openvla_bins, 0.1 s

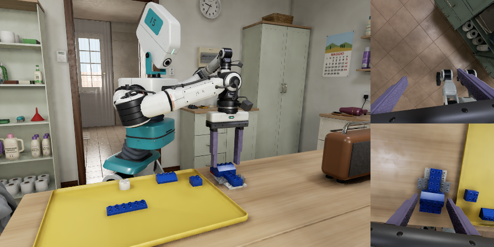R 133 126 744, -1 98 19, -94 5 -33, 73. L 232 -146 1339, -1 98 18, -17 17 -97, 128. Base. Camera 315, 1 -98 -18

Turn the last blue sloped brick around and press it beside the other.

127 119 126 128 124 127 146 128 128 128 128 128 128 255 128 128 128
